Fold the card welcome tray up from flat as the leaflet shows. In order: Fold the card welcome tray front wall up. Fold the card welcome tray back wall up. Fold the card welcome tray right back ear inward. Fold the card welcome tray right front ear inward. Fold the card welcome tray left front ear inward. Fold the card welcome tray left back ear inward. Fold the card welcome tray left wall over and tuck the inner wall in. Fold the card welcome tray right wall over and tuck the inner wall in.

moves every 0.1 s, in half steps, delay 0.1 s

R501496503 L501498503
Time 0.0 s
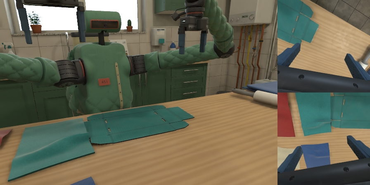C517 R443501364496600495584506554110e335504376 L551517434504600503583495555110e618518522

B500497502
B499488506
B497477511
B496466517
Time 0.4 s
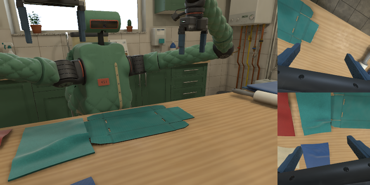C517 R443500363496600494583506555110e335504374 L551517434503600503583496556110e617518522

B496457521
B495449525
B494445527
B495445527
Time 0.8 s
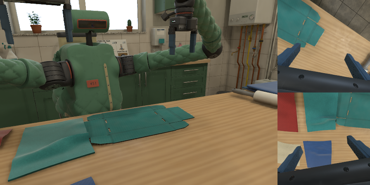C517 R438500356497600494580506560110e329505360 L541517433503600503579495561110e602518525

B495444527
B495448525
B495454522
B496463518
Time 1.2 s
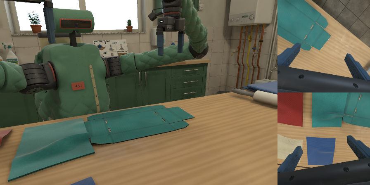C517 R431501344497600494575506566110e324504341 L528517429503600504574495567110e583518527

B497474513
R505496508 B498485507
hold
hold
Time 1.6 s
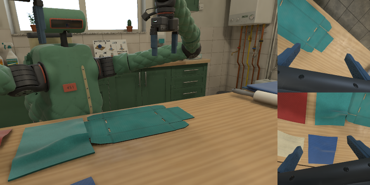C517 R429501340497600494572506569110e322504331 L523517428503600504571495570110e573518529

hold
hold
hold
hold
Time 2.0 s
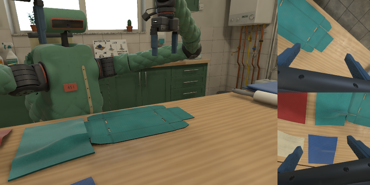C517 R429501340497600494572506569110e322504331 L523517428503600504571495570110e572518528

hold
hold
R520506522500484500460e515484502 L490504505498484499460e497478512
R540518542500466500460e524462508 L477512507497464501460e490446531
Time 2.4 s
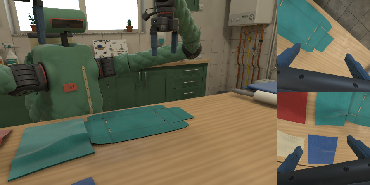C517 R430501340497600494572506570110e322504331 L523517428503600504570495571110e572518528

R563530565498448499460e547462504 L467520508497446501460e484426544
R580546580498436499472 L461530509496434502460e484434537
R591560585500432500500 L460540508494432501472
R589566577500438500500e598508483 L465546507494438501500e499494506
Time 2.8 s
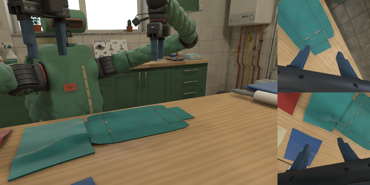C517 R444509352500600493538507592066e330498332 L515523430502600503536497593056e569503536

R587574576500442500500 L465552507497442501500
R579574578501448498500e595518488 L463552510497446501500
R569574574501454498500 L465556511496454502500
R565576569500460500500 L467556508497460501500
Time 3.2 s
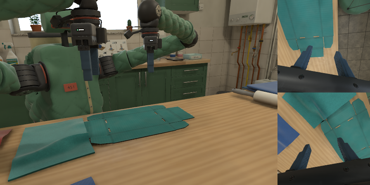C517 R464526366503600494498506600066e349499329 L507535432501600501495499600055e569502538

R563582561500466500500e586530495 L471560505497466501500e504514490
R559586553501472498500 L475560503497474501500
R554588553501480498500 L476562504497482501500
R556588554501486498500e580536500 L475564506500488500500
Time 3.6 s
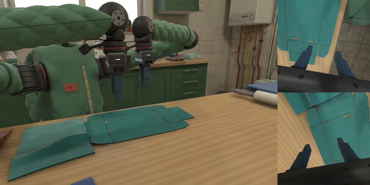C517 R478544378504600495474506596066e366505328 L500548433500600499472501596055e569504537

R552590549501492498500 L478570505500494500500e513546480
R546590547 L478574505
R534576536e559560499 L485564505
R523560524498500499500 L491550504
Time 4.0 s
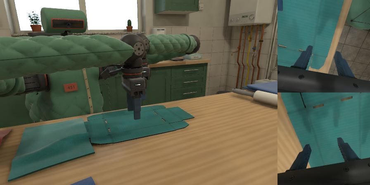C517 R490564388504600495469506595066e382512328 L496564433500600499468501595055e572512534

R508540510 L494534501
R500526504 L496520500
R497518501 L497514498
R497516501 L499512497
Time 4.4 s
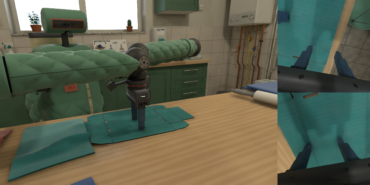C517 R492573390504600494469507595066e387519328 L496571434500600499468501595055e572516533

R497512501 L501506498
R497512501500500500500 L500502500
hold
hold
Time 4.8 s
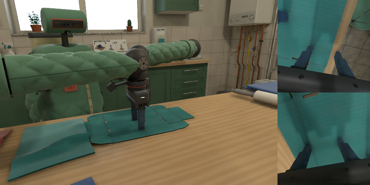C517 R492573390505600495469506595065e387520328 L496573433500600499468501595055e573518532

hold
hold
L496494500
hold
hold
L497496501
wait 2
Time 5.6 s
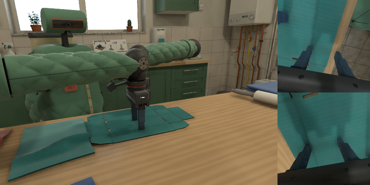C517 R492573390505600495469506595065e387520328 L496572433500600499468501595055e573518532

R497518501 L500510496
R497522501 L503520488
L503514483
L504500482
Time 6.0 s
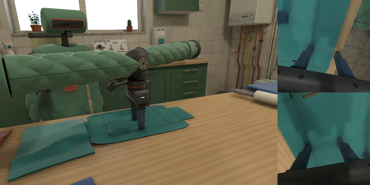C517 R492573390505600495469506595065e387520328 L496575432500600500468500595056e573519531

R496522502 L504494486
L501488491
L498492499
L496500507e500500507
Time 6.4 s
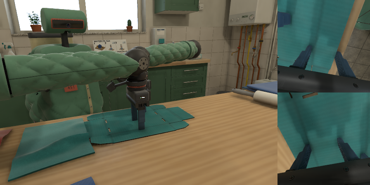C517 R492573390505600495469506595065e387520328 L496574431500600500468499595057e573519529

L496506507
L496504502
L500502493
L503502488
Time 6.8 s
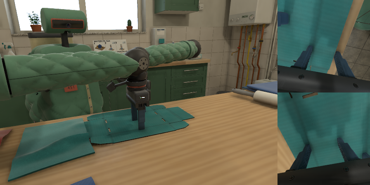C517 R492573390505600495469506595065e387520327 L496575431500600500468500595055e573518530

L503496488496498500500
L504490490492498497500
L503480492489500495500
L501472491483500494507
